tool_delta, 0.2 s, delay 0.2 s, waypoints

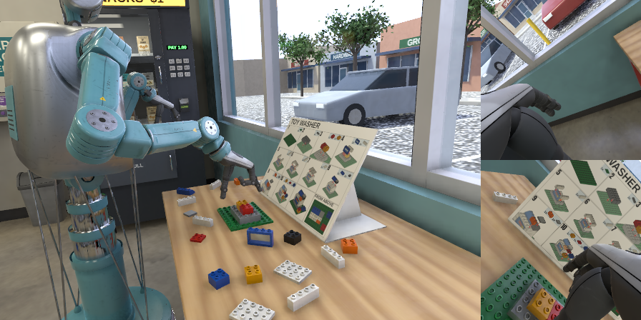R -16 305 850, 0 100 0, 94 0 35, 72, tips 15 -12 123, 15 106 124, 6 43 74. L -328 142 1307, 0 100 0, -73 0 -68, 96, tips 15 12 123, 21 -106 124, 4 -106 125. Base. Camera 385, -2 24 97, 100 7 0

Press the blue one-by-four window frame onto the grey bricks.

R439493497500500527483t500511502i500489501m500500500 L500500500 B500500500
